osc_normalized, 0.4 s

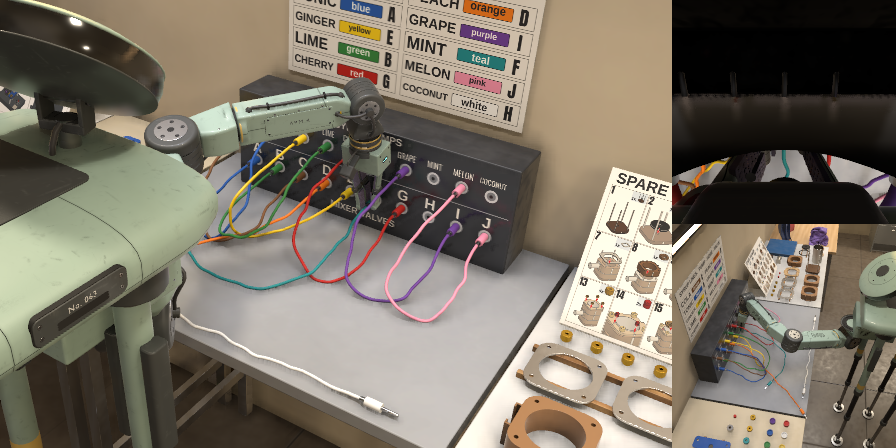R 869 -29 89, 23 0 -97, 0 -100 0, 14. Base. Camera -423 -712 923, 73 43 -52, 53 -85 4

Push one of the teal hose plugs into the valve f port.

[-0.031, -0.004, 0.000, -0.009, 0.001, 0.004, 0.52, 0.002, 0.000, 0.000]
